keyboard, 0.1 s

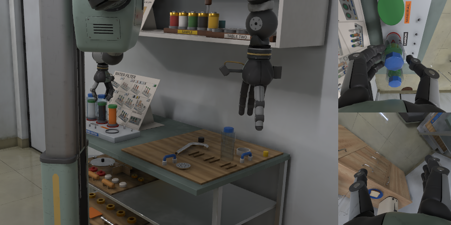R 225 251 1021, 0 100 0, 4 0 100, 126, tips 0 -75 145, 23 74 147, 0 74 147, -23 74 147. L -349 443 2146, -5 100 1, -76 -3 -65, 55, tips 0 35 145, 23 -28 146, 0 -37 147, -23 -31 146. Base. Camera 614, 1 23 97, 100 -2 0

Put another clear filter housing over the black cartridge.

L> a1 r1 e12 x15 thumb 0 1 0
